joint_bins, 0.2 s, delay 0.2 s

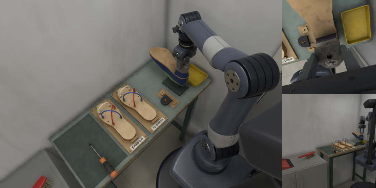R joints 29 12 85 0 82 -27, 391 -180 199, 0 -1 -100, -2 -100 1, 49. Torso joints 427. Base. Camera 56 363 884, 43 -35 -83, -70 -71 -7

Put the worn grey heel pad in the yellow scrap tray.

132 128 127 130 128 133 90 128 128 128 128
